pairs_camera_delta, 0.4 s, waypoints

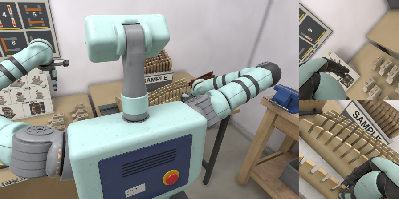R 199 44 1080, -4 84 55, -34 -52 78, 1, tips 12 33 105, 17 46 105, 3 47 105. L -422 -70 840, -4 85 52, 40 49 -77, 81, tips 13 10 103, 18 -89 104, 3 -89 105. Base. Camera 658, 4 -85 -52

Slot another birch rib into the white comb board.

R: position x=+2 y=+2 z=+2 rotation rx=-0.3 ry=-0.5 rz=+0.7 grip=-1 thumb thumb_x=+0 thumb_y=+10 thumb_z=-3 index index_x=+0 index_y=-6 index_z=-2 middle middle_x=+0 middle_y=-3 middle_z=-1 | L: position x=+0 y=+0 z=+0 rotation rx=+0.1 ry=+0.0 rz=+0.0
